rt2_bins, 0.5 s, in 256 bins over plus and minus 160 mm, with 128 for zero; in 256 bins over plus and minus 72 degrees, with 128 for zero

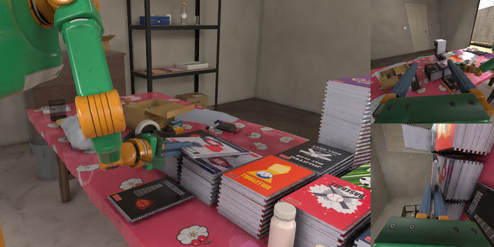R 277 -357 746, 75 -64 -17, -11 14 -98, 6. L 318 107 992, 35 -93 -7, -93 -36 3, 80. Camera -487 -476 1070, 94 15 -31, 16 -99 0

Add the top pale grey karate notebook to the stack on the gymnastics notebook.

0 94 199 136 131 131 129 255 128 128 128 128 128 128 0
